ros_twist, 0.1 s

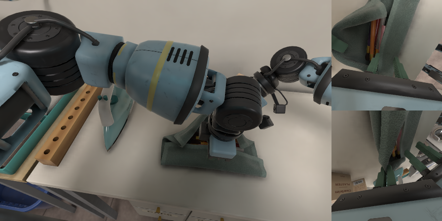R 536 -100 909, -22 64 -73, -96 0 29, 5. L 431 -80 883, 14 0 -99, -99 0 -14, 38. Base. Head 9 49. Camera 200 12 1283, 65 10 -75, 15 -99 0

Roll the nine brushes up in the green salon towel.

right_twist: {linear: {x: 0.069, y: 0.001, z: -0.039}, angular: {x: 0.03, y: -0.20, z: 0.00}}
right_gripper: {position: 0.003}
left_twist: {linear: {x: 0.000, y: 0.000, z: 0.000}, angular: {x: 0.00, y: 0.00, z: 0.00}}
left_gripper: {position: 0.038}
cmd_vel: {linear: {x: 0.000, y: 0.000}, angular: {z: 0.00}}
head: {pan: 0.00, tilt: 0.00}
